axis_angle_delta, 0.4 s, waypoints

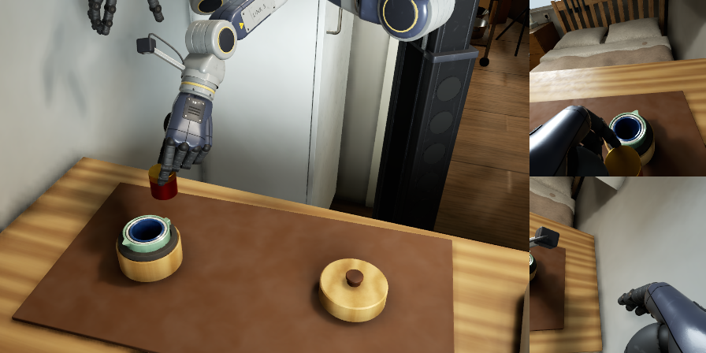R 555 8 310, 2 7 -100, 90 44 5, 96, tips 15 -12 123, 21 106 124, 4 106 125, -13 107 122, -28 104 102. L 546 254 137, 41 -6 -91, -14 -99 0, 26, tips 15 -18 124, 15 -73 125, 6 -45 62, -10 -43 56, -22 -42 51. Camera 583 1025 676, -22 -78 -59, -96 27 0

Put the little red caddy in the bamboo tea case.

right position: 0.1 0.1 -0.1; rotation: -0.71 -0.56 -0.42 0.1
left position: 3.8 7.2 0.5; rotation: -0.05 0.14 -0.99 2.8; gripper: 1.1; thumb: 0.1 -1.4 -0.3; index: 0.1 1.5 -0.3; middle: 0.0 0.0 0.0; ring: 0.0 0.0 0.0; little: 0.0 0.0 0.0
